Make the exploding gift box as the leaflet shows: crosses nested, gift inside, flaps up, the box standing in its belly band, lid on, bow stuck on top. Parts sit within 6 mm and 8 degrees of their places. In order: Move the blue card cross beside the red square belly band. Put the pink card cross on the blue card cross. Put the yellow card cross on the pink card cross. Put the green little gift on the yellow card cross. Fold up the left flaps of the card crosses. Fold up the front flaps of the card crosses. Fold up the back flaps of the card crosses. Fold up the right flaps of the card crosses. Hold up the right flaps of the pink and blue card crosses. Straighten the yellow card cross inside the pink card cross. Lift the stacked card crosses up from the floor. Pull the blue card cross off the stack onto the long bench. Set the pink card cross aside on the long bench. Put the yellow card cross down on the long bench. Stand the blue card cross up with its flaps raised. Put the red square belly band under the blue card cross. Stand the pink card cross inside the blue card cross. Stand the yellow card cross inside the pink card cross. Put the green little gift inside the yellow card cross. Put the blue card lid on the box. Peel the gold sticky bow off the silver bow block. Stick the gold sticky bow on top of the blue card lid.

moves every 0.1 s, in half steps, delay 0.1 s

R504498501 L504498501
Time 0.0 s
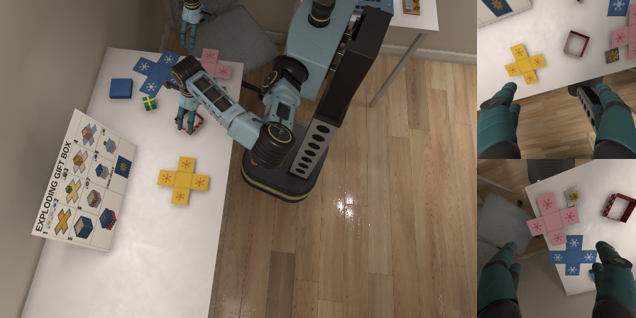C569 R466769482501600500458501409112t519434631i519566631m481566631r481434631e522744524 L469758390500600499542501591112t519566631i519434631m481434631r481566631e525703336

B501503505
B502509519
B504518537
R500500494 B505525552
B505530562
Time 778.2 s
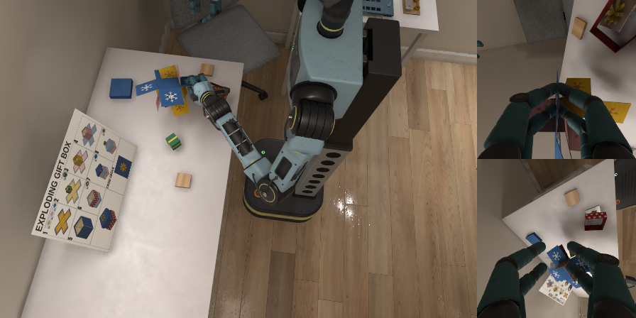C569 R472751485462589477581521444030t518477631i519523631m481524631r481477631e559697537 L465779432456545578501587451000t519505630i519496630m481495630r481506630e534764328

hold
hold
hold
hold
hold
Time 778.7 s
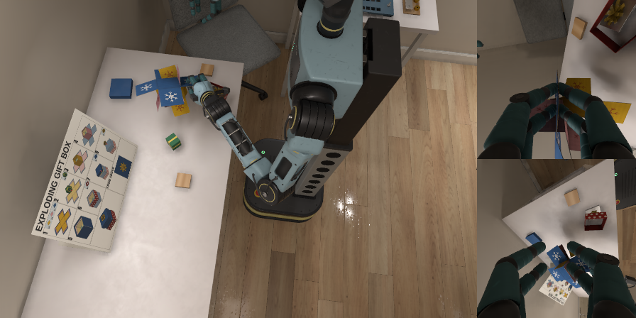C569 R472751485462589477581521444030t518477631i519523631m481524631r481477631e559697537 L465779432456545578501587451000t519505630i519496630m481495630r481506630e534764328

R499498494500504498500 L499500494497500505500
R496496488495508497500 L497500492491500509500
R491492481493516493500 L496502486482502519500
R489490477490520489500 L494502483477502523500
R486488474488524487500 L493502481474502528500
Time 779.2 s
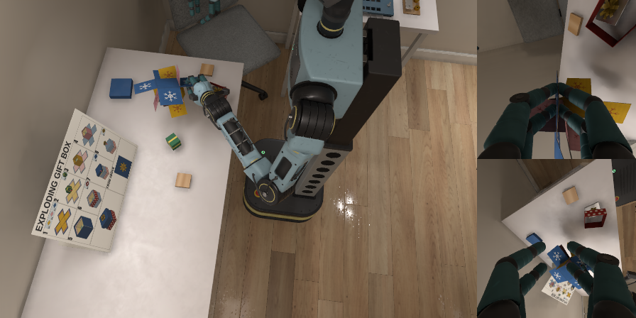C569 R471750483463590477578517440030t518477631i519523631m481524631r481477631e557696537 L464780431454546576495584446000t519505630i519496630m481495630r481506630e534764328

R486486472488524485500 L493502481472502528500
R486486472486526486500 L493502481470502530500
R486486472486526486500 L493502481470502530500
R486488472486526488500 L494502483470504530500
R486488472488526487500 L494502483472504530500
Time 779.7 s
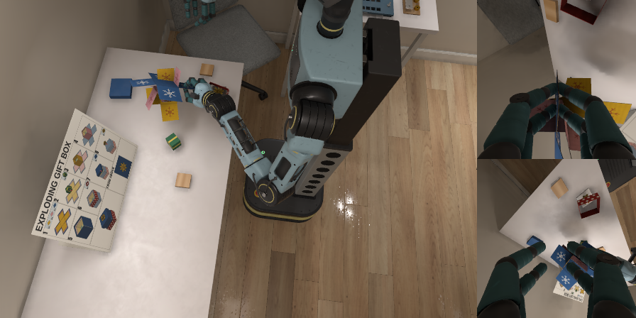C569 R468748478468591475567503426030t518477631i519523631m481524631r481477631e550692535 L462780427445551566478568430000t519505630i519496630m481495629r481506630e533764327

R486488472488526487500 L491502481472502530500
R486486470486526486500 L491504481472502530500
R484486472486524486500e468478484 L491504481472502528500
R484488472486524488500 L494504483470502528500
R484486472488524487500 L494504483470502528500
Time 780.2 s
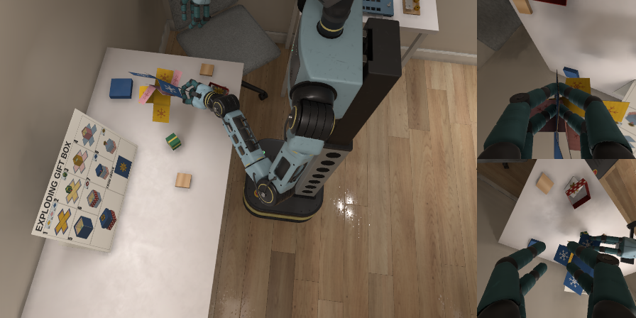C569 R464746473472592472552490415030t518477631i519523631m481524631r481477631e543689532 L460781423436551557465547419000t519505630i519497630m481495629r481506630e533763327

R486486472488526487500 L494504483470502530500
R486486472488526487500 L491504481472502530500
R486486472486526488500 L491504481472504530500
R486488472486526488500 L493504481472504530500
R486488472486526486500 L493504481470502530500
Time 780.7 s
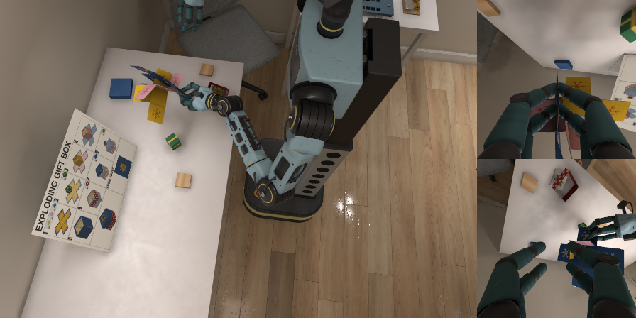C569 R461744467475592469534478409030t518477631i519523631m481524631r481477631e537685529 L458782419426547548456520413000t519505630i519497630m481495629r481506630e533763326

R486488474486526486500 L496504482470502530500
R486486474486524488500 L494502483470502530500
R486486474486524488500 L494502483472502530500
R486486474488524487500 L493504481472502528500
R486488472488526485500 L493506481472502528500
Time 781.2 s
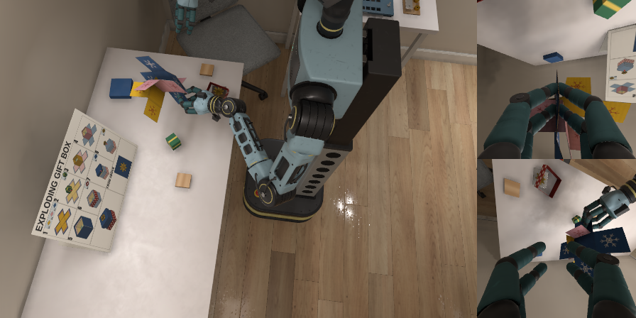C569 R458741462478591464515467407030t518477631i519523631m481524631r481477631e533684526 L456783416418540540453492412000t519505630i519497629m481495629r481506630e534763325

R486488472488526487500 L491506481472504528500
R486488472486526488500e479488483 L491506481470504530500
R488488473486526488500 L491504481470502530500
R488486473486526488500 L492504483472502530500t499482490i500529479r500471480
R488488473486526486500 L494504483472502530500
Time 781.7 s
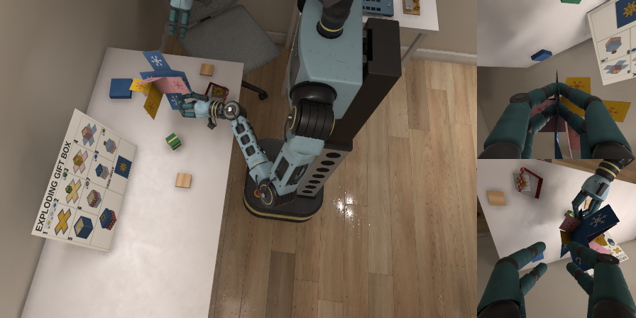C569 R455739457480589460494458409030t518477631i519523631m481524631r481477631e528682523 L453784412411530535456464418000t519505630i519497629m481495629r481506630e535763324

R486488474486526488500 L492504483472502530500
R484488472488524487500 L493504481472502530500
R486488474488522489500 L494504483473502526500
R489490475490520489500 L496504484477502523500
R491492481491516491500 L496502488482502519500
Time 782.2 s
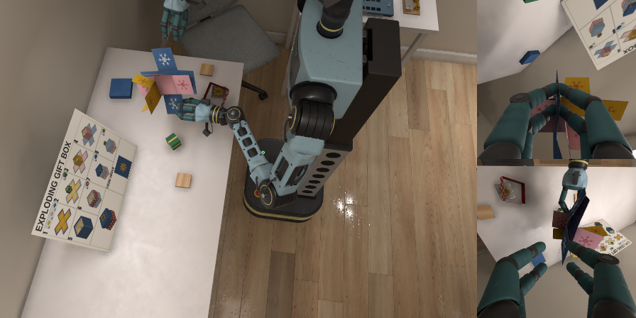C569 R452737451481587455474452416030t518477631i519523631m481524631r481477631e525681520 L451785408407518531464440428000t518505630i519497629m481495629r481506630e535762323

R494494489493512495500 L497502492486502514500
Lt500481489m500529479
hold
R502498498
R502498498500500500500
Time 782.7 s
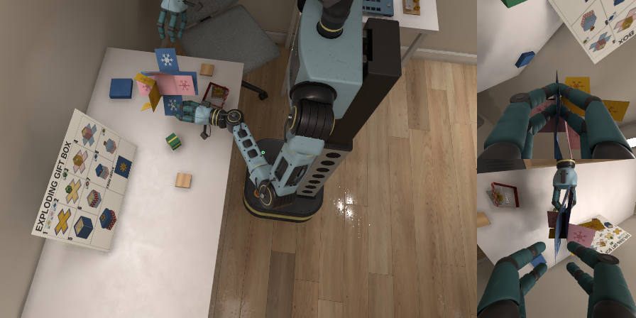C569 R450736449481586454467450420030t518477631i519523631m481524631r481477631e523681519 L451785407406514531468432433000t518505630i519497629m481495629r481506630e534762323

hold
hold
hold
hold
L504498497i500528480m500528480
